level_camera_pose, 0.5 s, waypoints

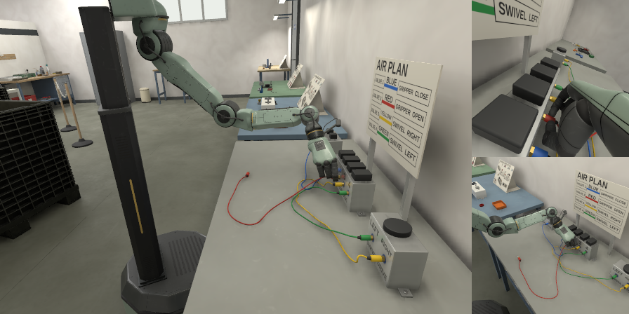R 347 495 934, 29 96 -4, -14 0 -99, 1, tips 21 41 128, 25 69 132, 8 54 76, -14 52 67. Base. Camera 1343, -2 38 92, 100 5 0
R587624483529596496486500401001t500500500i500500500m500500500r500500500 B500500500

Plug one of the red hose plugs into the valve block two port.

R587624484529596496486500401013t501491500i499509498m500499506r500498505
